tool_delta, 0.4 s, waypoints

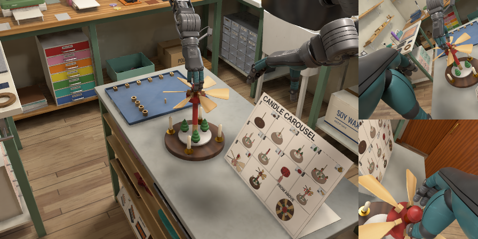R 59 682 1178, 0 100 0, 14 0 -99, 43, tips 15 18 124, 24 75 126, 6 76 126, -10 40 66. L 249 495 838, -14 98 11, 77 18 -61, 96, tips 15 12 123, 21 -106 124, 4 -106 125, -13 -107 122. Base. Camera 956, 0 58 81, 100 1 0

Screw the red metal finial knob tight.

R499500500500500446501t500500500i500501500m500501500r500500499 L500501500499500499500 B501500500
